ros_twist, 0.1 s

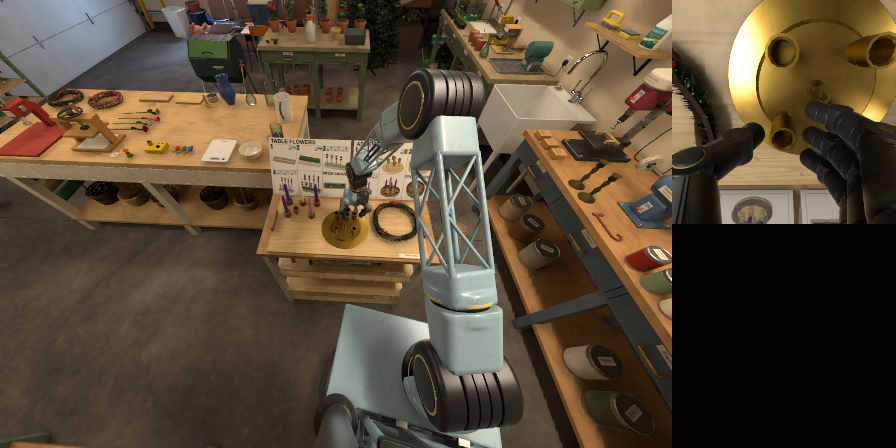R 674 290 84, 0 0 -100, -12 99 0, 41, tips 0 -33 176, 30 30 178, 0 31 178, -30 31 178. Camera 9 221 965, 55 13 -83, 23 -97 0

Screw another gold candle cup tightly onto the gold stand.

twist: {linear: {x: 0.002, y: -0.007, z: 0.000}, angular: {x: 0.00, y: -0.01, z: 1.96}}
gripper: {position: 0.041}
thumb: {thumb_x: 0.000, thumb_y: 0.000, thumb_z: 0.000}
index: {index_x: 0.000, index_y: 0.000, index_z: 0.000}
middle: {middle_x: 0.000, middle_y: 0.000, middle_z: 0.000}
ring: {ring_x: 0.000, ring_y: 0.000, ring_z: 0.000}
